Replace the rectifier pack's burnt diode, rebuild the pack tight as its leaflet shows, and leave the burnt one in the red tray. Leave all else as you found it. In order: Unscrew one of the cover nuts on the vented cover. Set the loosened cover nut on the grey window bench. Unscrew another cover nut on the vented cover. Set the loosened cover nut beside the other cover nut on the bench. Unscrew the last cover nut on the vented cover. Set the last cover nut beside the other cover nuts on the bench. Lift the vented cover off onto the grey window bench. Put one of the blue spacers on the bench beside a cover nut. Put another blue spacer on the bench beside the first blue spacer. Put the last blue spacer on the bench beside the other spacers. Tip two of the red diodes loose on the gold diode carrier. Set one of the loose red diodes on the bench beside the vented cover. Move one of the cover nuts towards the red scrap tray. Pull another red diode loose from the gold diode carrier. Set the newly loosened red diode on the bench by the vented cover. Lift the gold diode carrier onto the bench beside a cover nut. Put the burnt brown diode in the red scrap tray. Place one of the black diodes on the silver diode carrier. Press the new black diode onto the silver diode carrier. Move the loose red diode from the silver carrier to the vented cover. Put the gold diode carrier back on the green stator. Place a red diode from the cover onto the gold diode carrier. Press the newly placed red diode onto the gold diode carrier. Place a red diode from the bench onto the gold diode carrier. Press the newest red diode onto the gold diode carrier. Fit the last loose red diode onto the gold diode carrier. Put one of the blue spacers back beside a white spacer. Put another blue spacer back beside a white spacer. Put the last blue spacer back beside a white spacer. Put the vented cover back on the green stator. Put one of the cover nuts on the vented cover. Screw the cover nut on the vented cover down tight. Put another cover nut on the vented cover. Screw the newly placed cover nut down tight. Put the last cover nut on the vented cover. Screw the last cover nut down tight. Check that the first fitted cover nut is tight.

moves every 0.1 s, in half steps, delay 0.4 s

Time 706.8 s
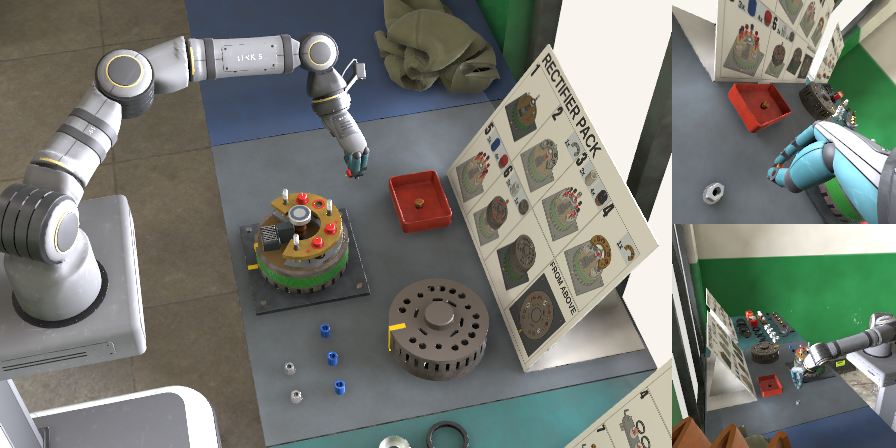C549 R498809541501600500546500411000t514530604i513548605m505537558e410755538

R502508498
hold
hold
hold
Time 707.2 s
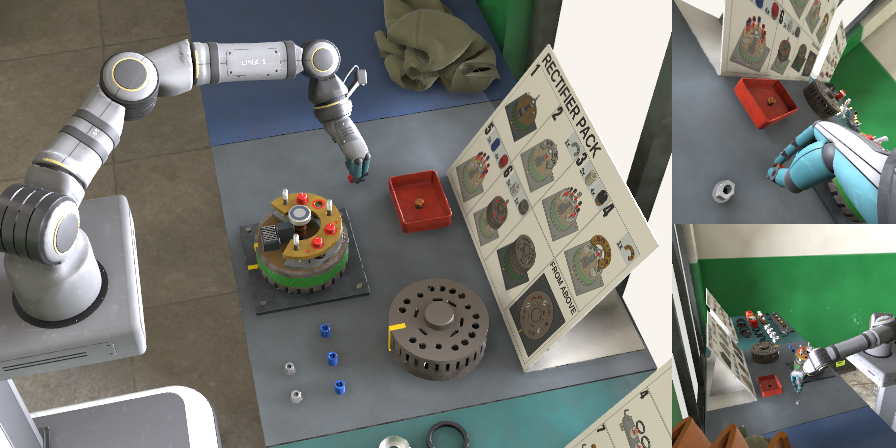C549 R499814542501600500546500411000t514530604i513548605m505537558e411756537

R500500500500494500500
R500500500500486500500
R500502502500478500500
R500502502500472500500
R498502502500468500500
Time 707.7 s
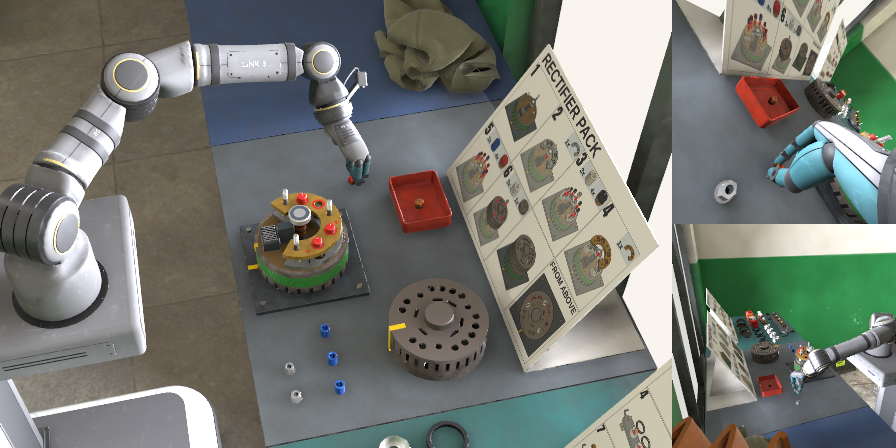C549 R499814542501600500546500411000t514530604i513548605m505537558e411756537

R498502502500468500500
R498504500500476500500
R500504500
R502504498
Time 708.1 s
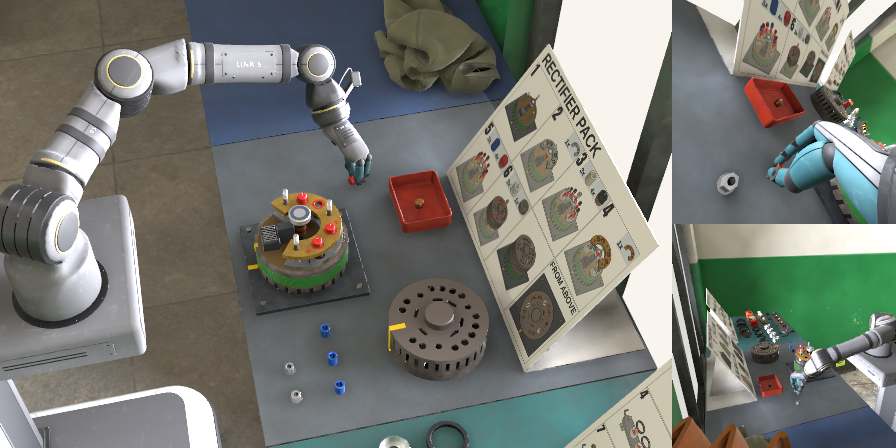C549 R499815542501600500557500418000t514530604i513548605m505537558e408754538

hold
Rt500501500i500499500
R500500498t500499500i500501500
Rt500498500i500501500
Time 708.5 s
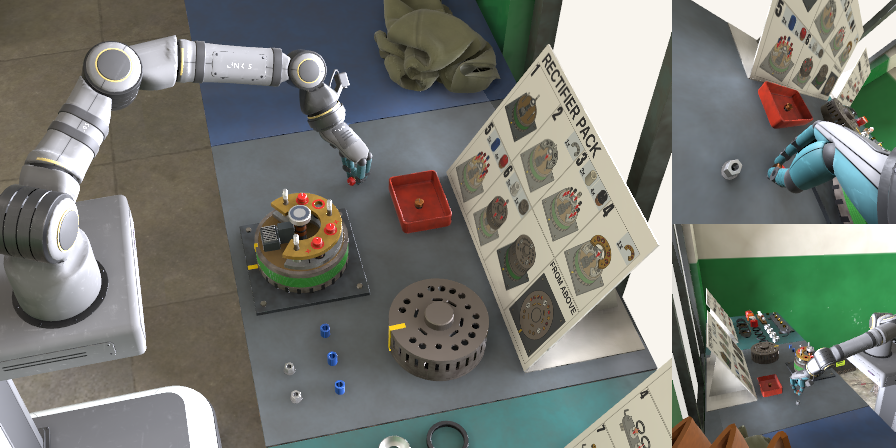C549 R499815543501600501569500428000t514530604i513548605m505537558e405751539

Rt500498500i500502500
Rt500497500i500503500
Rt500496500i500505500m500500501
Rt499496500i499505500m500500502
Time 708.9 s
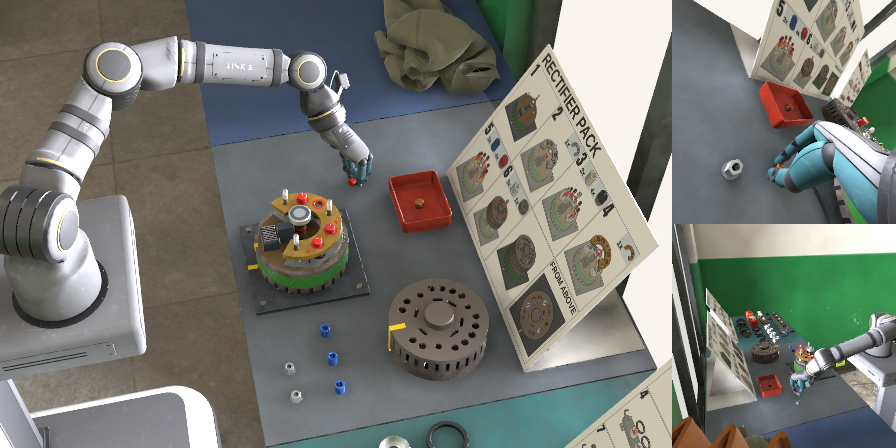C549 R499816543501600501569500428001t514529604i513549605m505537558e405752539

Rt499497500m500499503
Rt499498500
Ri500501500m500500502
hold
